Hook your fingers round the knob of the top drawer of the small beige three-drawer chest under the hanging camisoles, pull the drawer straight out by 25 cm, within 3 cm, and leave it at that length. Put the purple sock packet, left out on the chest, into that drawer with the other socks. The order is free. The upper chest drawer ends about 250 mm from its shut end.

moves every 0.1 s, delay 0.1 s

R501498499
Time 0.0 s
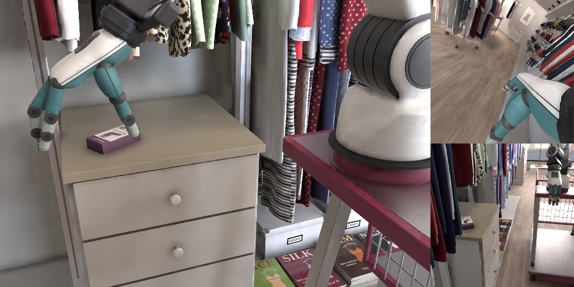C524 R457548377500600500405500467096t515488623i521606624m504606625r487607622e542423394

Rt507504501i500503499m500501500
Rt537526501i501509496m500509499r500504499
Rt558557487i503525486m500522495r499513495
Rt551582467i505531479m500539482r497528485
Rt512589453i505530475m500536479r495531480
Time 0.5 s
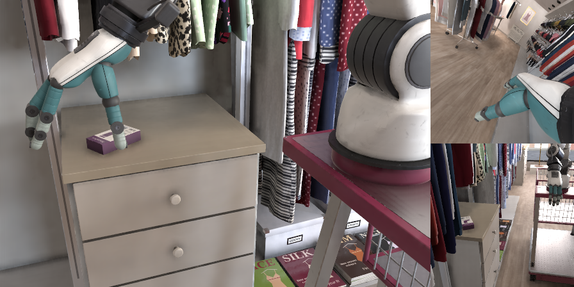C524 R457548377500600500405500467083t563523620i523621617m504622623r487615619e542423394

Rt487563462i503517483m501520487
Rt480533480i501505495m501507493r498510491
Rt491510493i500499501m500500499
Rt496503499i499480512m500489507r500496503
Rt501498502i497457513m500465515r502477513
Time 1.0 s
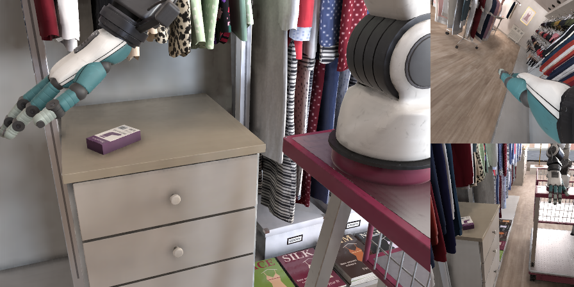C524 R457548377500600500405500467029t561601575i526640601m504649605r483642600e542423394

Rt503496504i497447503m500449508r503453513
Rt503496503i498461493m500452500r503451504
Rt504497501m500468492r502462494
Ri500494496
Rt501499501r501492497
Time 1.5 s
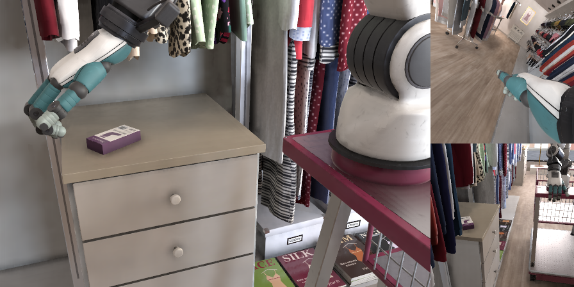C524 R457548377500600500405500467000t564597579i523582606m504587612r486584609e542423394

Rt500499501r500496498
R499503503501501501500
R496510508501504502500
R490520516502508504500
R485528524504511506500
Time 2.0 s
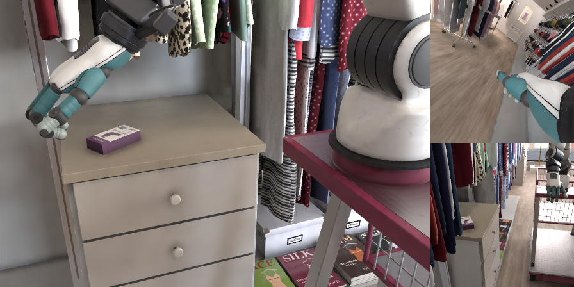C524 R456551379499600501404499471000t564596580i523581605m505584611r486579606e540423392

R482535530506513508500
R481537533507515509500
R482539535508515510500
R485540536508515511500e447550444
R490543537509516512500
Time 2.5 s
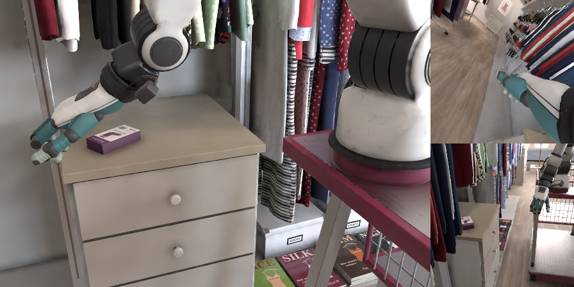C524 R446570396486598513401487493000t564596580i523581605m504584611r486578606e519435372

R495541537509515513500
R500541538509515514500
R504542539508515515500
R510542539508514516500
R515541539508514517500
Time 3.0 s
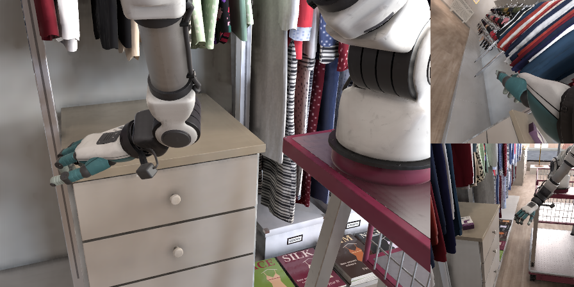C524 R443591416470590532408464516000t564596580i523581605m504584611r486578606e493469350

R520539539508514517500
R525537539508514517500
R528536538507513518500
R529535538507513518500
R529535538507513518500
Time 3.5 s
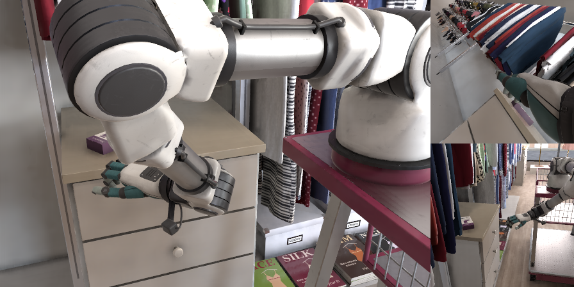C524 R454610437455572552429435528000t564596580i523581605m504584611r486578606e477515346

R529534538506513518500
R528534539506513518500
R526533538506513517500
R525533537506513517500
R523532534505512516500
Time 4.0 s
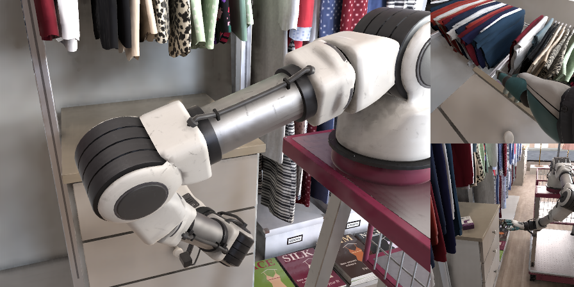C524 R468627458450550570460414533000t564596580i523581605m504584611r486578606e473552359

R519526529504510513500
R514519522502507509500
R508510513501504505500
R503503504501502502500
R501499500
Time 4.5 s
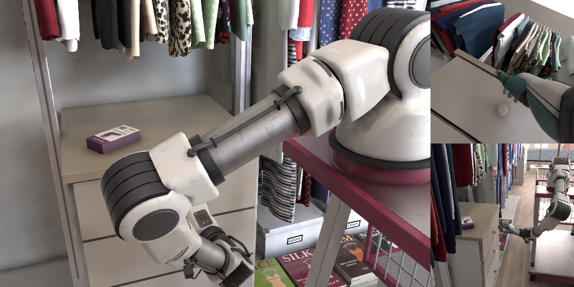C524 R475637470452538579480407532000t564596580i523581605m504584611r486578606e475570372

hold
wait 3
R501497499
hold
hold
R500498501
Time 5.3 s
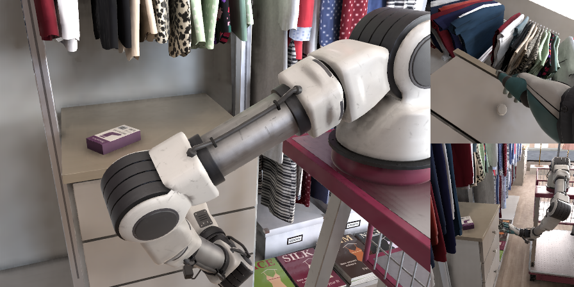C524 R475637469452537580481407532000t564596580i523581605m504584611r486578606e475570373

R496499508
R491500516500499500500
R487502522
R486503523500498500500
R490507517
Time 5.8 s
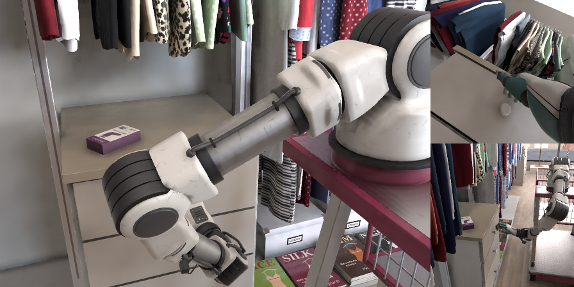C524 R471638475452537579480407532000t564596580i523581605m504584611r486578606e475571376

R496511508
R499512502e502508510
R500512501e500504514
R502508498m500498501e498500512
R503504492e497496506
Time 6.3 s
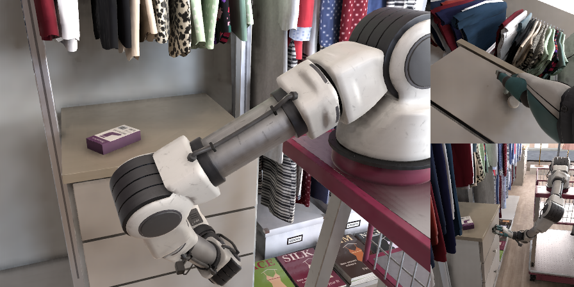C524 R469643479451536579480407530000t564596580i523581605m505585610r486581606e475575382

R504501488r501494500
R506500485r502492498
R508500480m500497499r502490498
R509500474m500497498r502489497
R512500466r502488497
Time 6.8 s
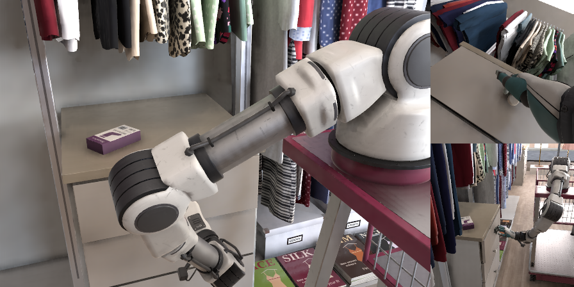C524 R471644474451538578479407531000t564596580i523581605m505586612r486585607e475573381

R515500458m500496498r502488496
R517500451m500496498r503487496e508498468
R519501446r502486496
R520501443r502486496
R520501443r502485496
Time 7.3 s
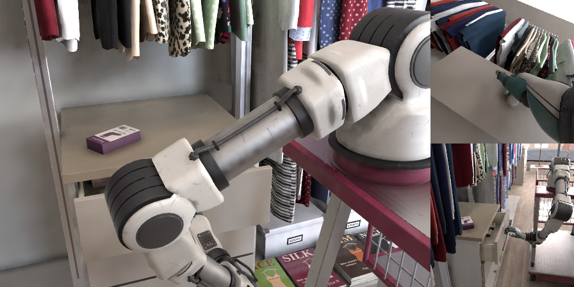C524 R478644455451538578479407532000t564596580i523581605m505585611r486583606e477571368

R519501444m500496498r502485495
R518502446r502485495e518498461
R516502451m499497498r502485495e525499453
R514503459e524499459
R511503469r503485495
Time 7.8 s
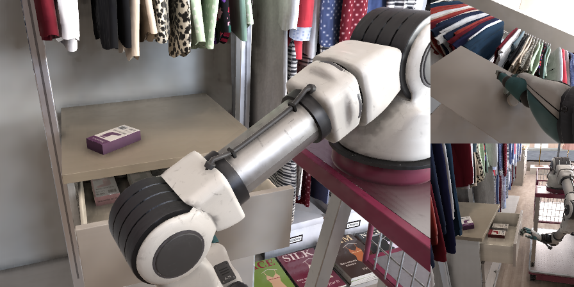C524 R486643429451538578479407531000t564596580i523581605m505584611r486581606e484569350

R508502478r503484495
R504502487m499497500
R502502492r502485496
Rm499498500
hold
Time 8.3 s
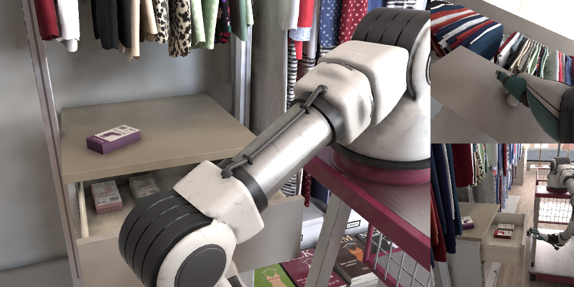C524 R490643420451537579479407531000t564596580i523581605m505584610r487579605e489568343

R500501497m499498500
R499494498
R499485498
R498472491499501498500r502489496
R496460482498501494500m499503502r502493497
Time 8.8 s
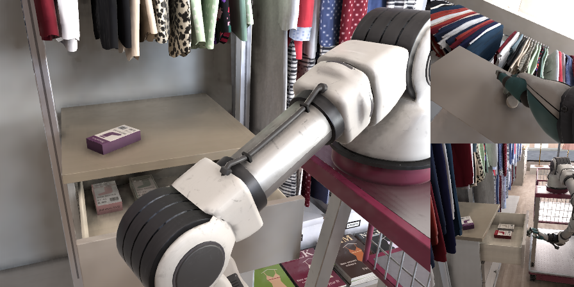C524 R490641420450538578479407532000t564596580i523581605m505579610r487572605e488566342

R492452477496501489500m500503501r501498499
R487449481494501485500r499509503e483420496
R479451496493501482500r498511504
R472456514492501481500r498511503
R470465530492501483500e479426540
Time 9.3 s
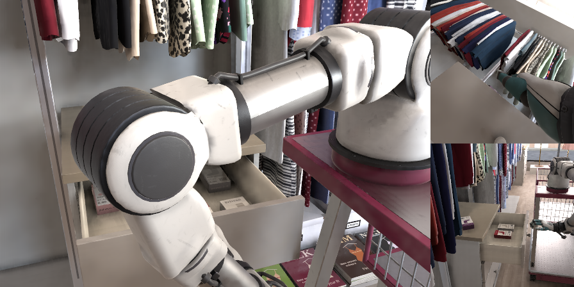C524 R484619413461554575461417540000t564596580i523581605m504584611r488572605e480531339

R469471540491501485500
R469478544492500487500
R468480546492500487500
R468482546492500487500e496447554
R469482545492500487500
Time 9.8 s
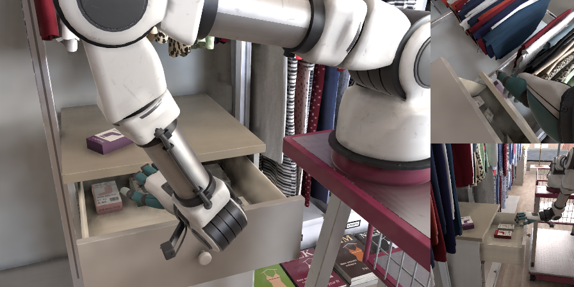C524 R468607432480573565441438551000t564596580i523581605m504584611r487578606e472498362

R468482545492500487500
R468482545492500487500
R468482545492500487500
R468482544491499487500
R467481544491499486500
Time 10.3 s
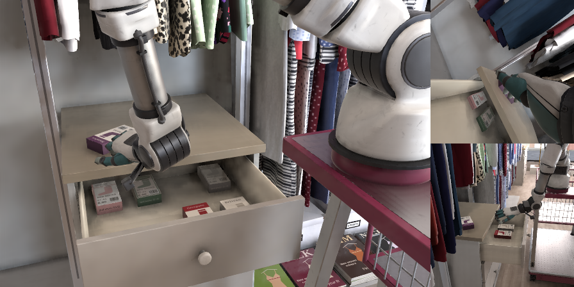C524 R452600455500584554429462559000t564596580i523581605m504584611r487578606e476474387

R467481545492500486500e509483526
R470483540492500488500
R473484539493500489500
R479488530495500492500
R486492518497500495500
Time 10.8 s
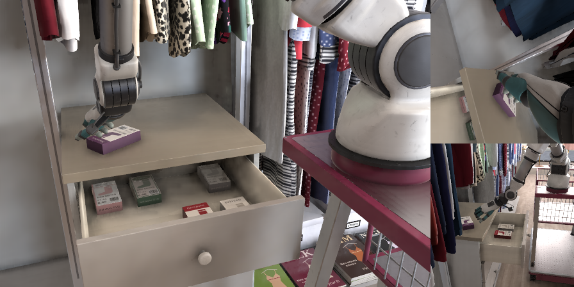C524 R437592477520589541423489562000t564596580i523581605m504584611r487578606e479467398

R494495509498500497500
R498496503
hold
hold
hold
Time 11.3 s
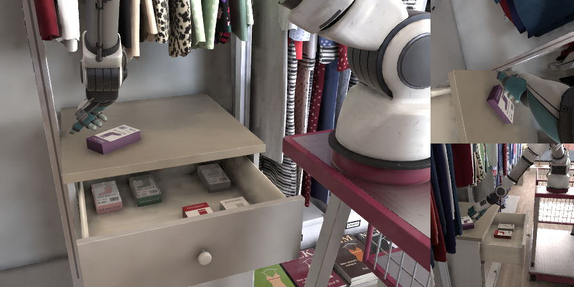C524 R433590482525589538422495563000t564596580i523581605m504584611r487578606e477472394

hold
R502499499
hold
R502498499
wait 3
Rt502498501i500501502
Rt511480513i499506511m500503503r500501502
Rt507449532i499515519m500510509r500508508
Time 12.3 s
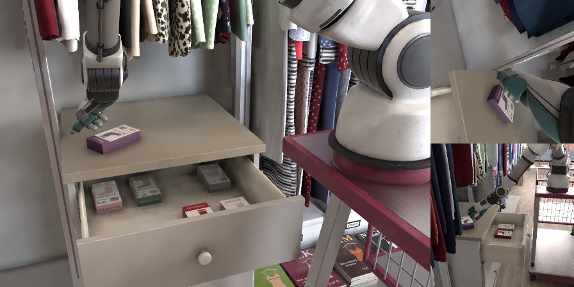C524 R433590482525589538422495563000t565595580i523581605m504584611r487578606e477471394

Rt481421542i498522516m500516512r500518514
Rt444414531i499515508m500515509r501521513
Rt449438514i499506501r501517507
Rt465467500i500502499m500507502
Rt487487497r500505500
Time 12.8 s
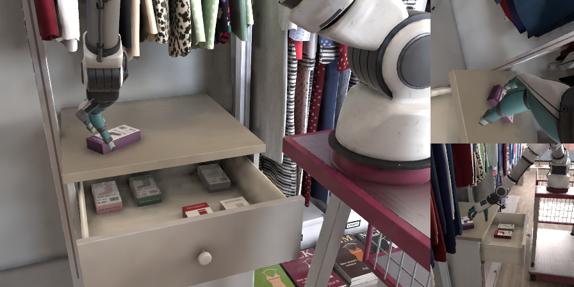C524 R433590482525589538422495563087t530501626i521604625m504602624r487601621e477471394

Rt493495498r500503500
Rt496498499i500501500
hold
hold
hold
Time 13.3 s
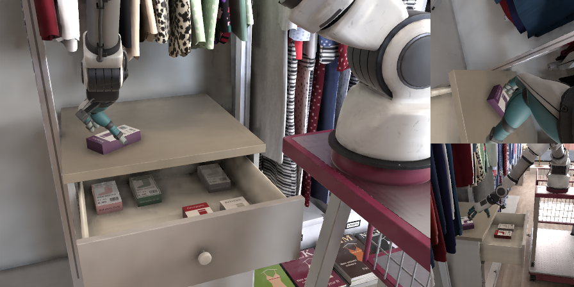C524 R433590482525589538422495563096t515488623i521606624m504606625r488607621e477471394

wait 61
R497500507
R493502515500499500500
R488505524
R484506530500499501500i500499500m500499500
R485509531r500499500
R490511531t500502501i500498501m500497500r500497500
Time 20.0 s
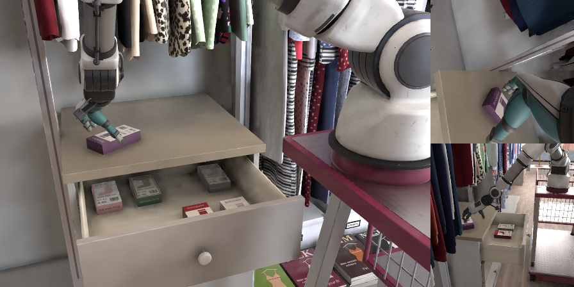C524 R428593491525589538422495562096t515488623i521605624m504606625r488607621e474477400

R497516525
R504518517t500503501i500497501m500497500r500497500
R508516510
R508513507t500504501i500495501m500494501r500494500
R505508504t500513500i500488500m500487500r500488500
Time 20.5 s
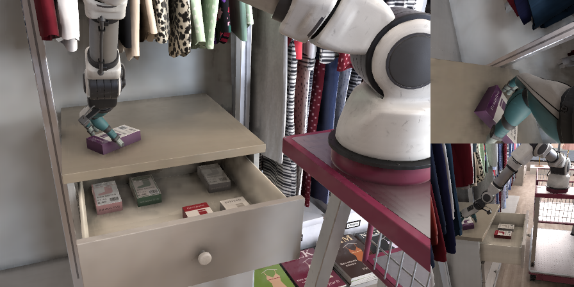C524 R427601503524589539422495562096t515491624i521602625m504603625r488603621e472484414

Rt500513500i500488500r500488500
Rt500511500i500491500m500488500r500488500
Rt499511500i500490500m500489500r500490500
Rt500505500i500497500m500497500r500494500
Rt500514500i500495500m500498500r500498500
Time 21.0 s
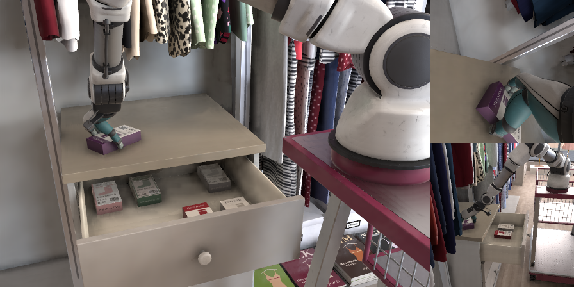C524 R428604504524589539421495562068t515505624i521587626m504587625r488587622e472484417

Rt501523498i500492499m500497499r500498500
Rt501524498i499490499m500495499
Rt500523498i499488499m500492499
Ri500487499r500496500
hold
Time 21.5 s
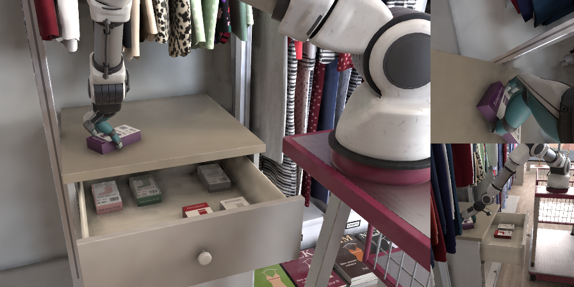C524 R428604504524589539421495562064t516508624i521586625m504587625r487587622e472484417

hold
R503491495500499500500t500523498
R506484489500497500500
R512484477500491500500
R519489465500483500500
R521493455500477500500
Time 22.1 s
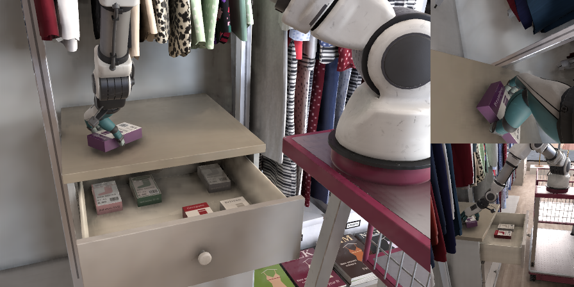C524 R431599498521589541416495555064t516507625i521586625m504586625r487586622e476477419

R522494449500473500500
R523497447500471500500e528476529
R524497446499471500500
R524498447499471500500
R524499447499471500500
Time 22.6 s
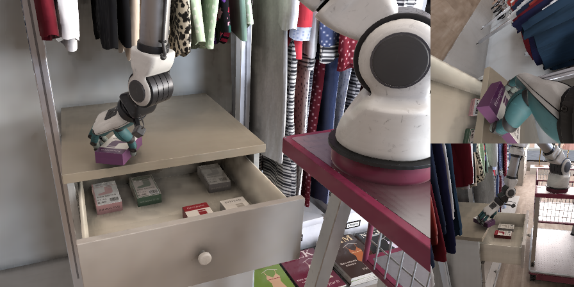C524 R441598472500589547401495510064t516507625i521586625m504586625r487586622e491461433

R523499453499474500500
R521499458499477500500
R516499468499482500500
R511499478499488500500
R507499489499493500500t499523498i499488500
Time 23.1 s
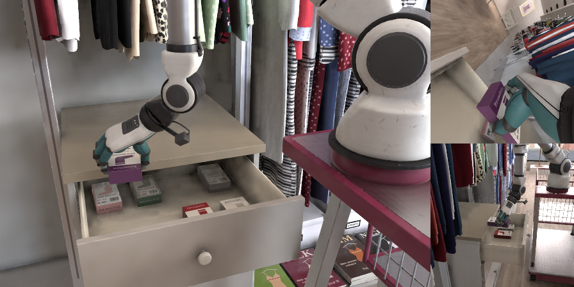C524 R450598451482589542405494471064t516507625i521586625m504586625r487586622e496457437

R504499496
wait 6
R501498500
hold
hold
R501507500e494509505
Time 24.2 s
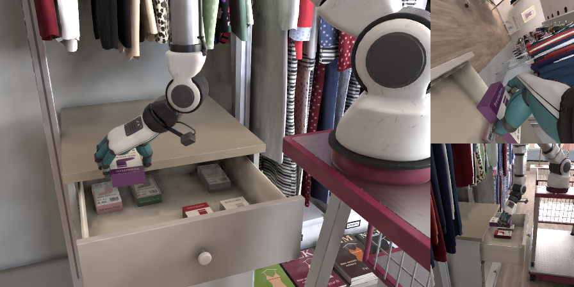C524 R451598449480589541406494467064t515507625i521586626m504586625r487586622e497457438

R501518500
R501531500
R501540500
R500547502e474549515
R498550506501500500500
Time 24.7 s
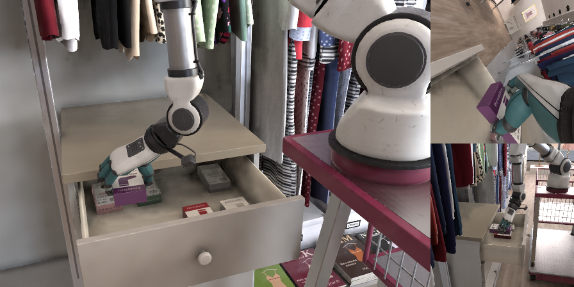C524 R451612450480589541406494467064t515507625i521586626m504586625r487586622e489469442

R495548516
R492546525
R491540529e497542525
R491537527t498523497r501496500
R494531521
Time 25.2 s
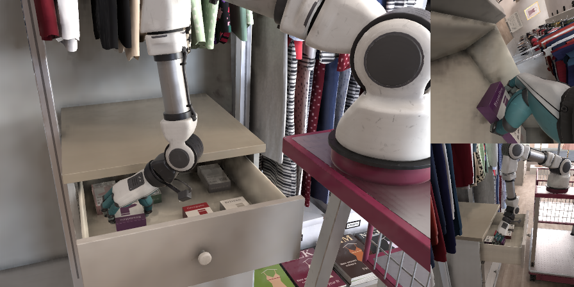C524 R447637460481589542406495467064t515507625i521586626m504586625r487586622e481493451

R497524511
R499519505
R500515501t500517499i500491500m500495500r500497500
R501509500t500506500i500497500m500498500r500499500
Rt500499500i500501500m500501500r500501500
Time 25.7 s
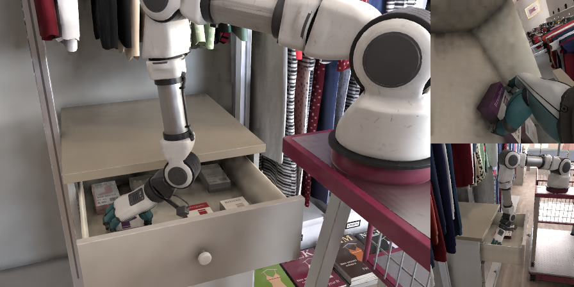C524 R445649465480589542406495467064t514507624i521586626m504586625r488587622e480507456

Rt500497500i500503500m500503500r500503500
Rt500495500i500505500m500505500r500505500
Rt500486500i500515500m500514500r500513500
Rt501488500i500512500m500511500
Rt501493500i500507500
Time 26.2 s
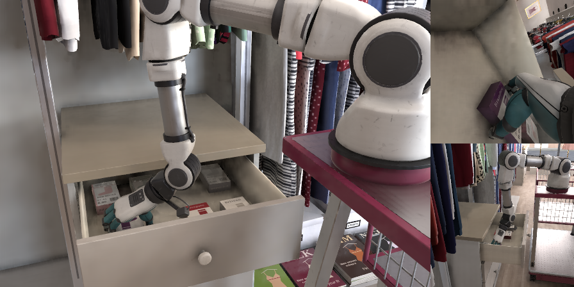C524 R445649465480589542406495467086t514496625i521598626m504596626r487596622e480508456

Rt501500500
Ri500499500
Rt500501500
hold
hold
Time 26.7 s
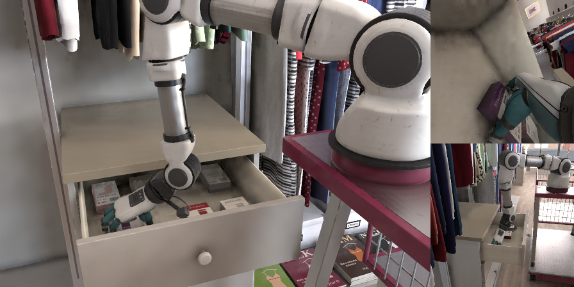C524 R445649465480589542406495467091t515493625i521600626m504600625r487601622e480508456

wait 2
R501489500
R501479498t500499500i500501500m500501500
R503468491
R507462481t500499500i500502500m500502500r500502500
R510455474
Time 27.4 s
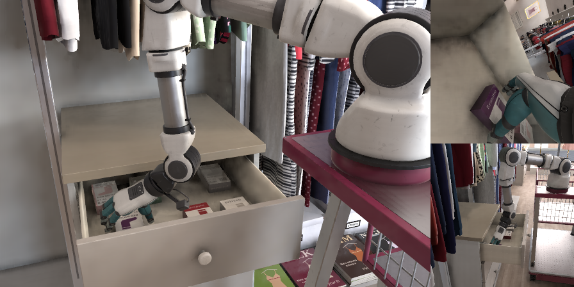C524 R446642464480589542406495467093t515492624i521601626m504601625r487601622e481501454

R511453471t500498500i500502500m500502500r500503500e507455482
R510450474
R508447478t500498499i500502499m500503500r500502500
R505444486m500502500
R502444494t500498500i500502500m500503500r500502500
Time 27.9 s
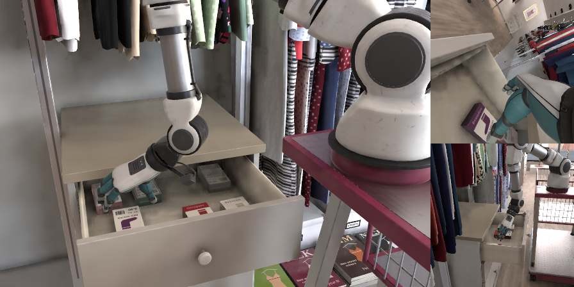C524 R450618451480589542406494467096t515490624i521603625m504603625r487604622e485477445

R501446499i500502500
R500450499t500498500r500502500
R500461499
R501472500i500501500
R501486500
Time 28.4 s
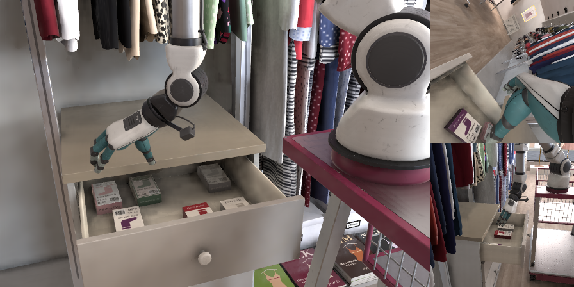C524 R451593449480589542406495467096t515488623i521605624m504606625r487607622e500453436

R501494500
hold
hold
hold
hold
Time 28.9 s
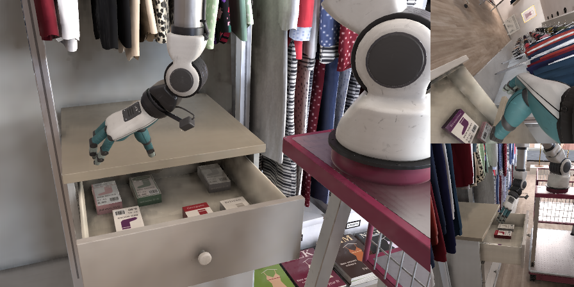C524 R451590449480589542406495467096t515488623i521605625m504606625r487607622e502450435

hold
hold
hold
hold
hold
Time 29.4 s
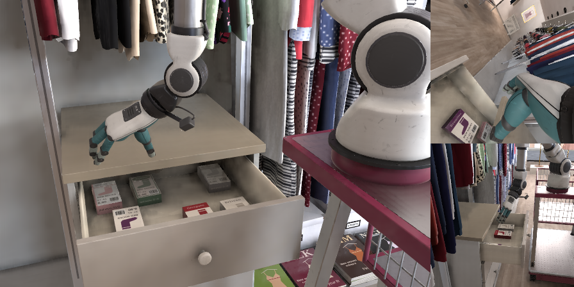C524 R451590449480589542406495467096t515488623i521604625m504606625r487607622e502450435

done
